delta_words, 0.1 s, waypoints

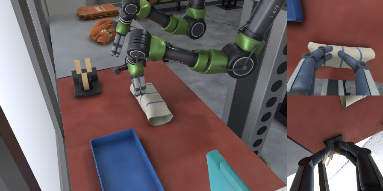R -148 463 1022, -35 89 -29, 10 -28 -96, 19, tips 0 -19 145, 12 18 147, -12 18 147. L -44 522 780, 3 100 1, -35 0 94, 12, tips 0 15 146, 12 -14 147, -12 -14 147. Base. Camera 635, -2 57 82, 100 4 0

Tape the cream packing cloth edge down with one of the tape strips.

R left 58 away 15 tipaway 7 ccw 18 tipright 16 close 1t500500500i500499499m500500500 L right 0 open 1t500501500i500500500m500500500 B500500500
